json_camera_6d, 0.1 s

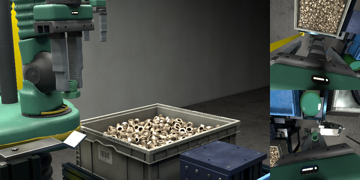R -124 -13 707, 3 98 19, -54 18 -82, 26. L -156 -199 1440, 2 98 18, 62 13 -78, 110. Camera 661, -3 -98 -18
{"right": {"position": [-0.124, -0.013, 0.707], "rotation": [0.843, 0.073, -0.533, -0.537, 0.177, -0.825], "gripper": 0.026}, "left": {"position": [-0.156, -0.199, 1.440], "rotation": [0.786, -0.129, 0.605, 0.618, 0.128, -0.776], "gripper": 0.110}}

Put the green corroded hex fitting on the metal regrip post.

{"right": {"position": [-0.133, -0.013, 0.704], "rotation": [0.840, 0.077, -0.537, -0.541, 0.173, -0.823], "gripper": 0.000}, "left": {"position": [-0.156, -0.199, 1.440], "rotation": [0.786, -0.130, 0.604, 0.618, 0.127, -0.776], "gripper": 0.110}}
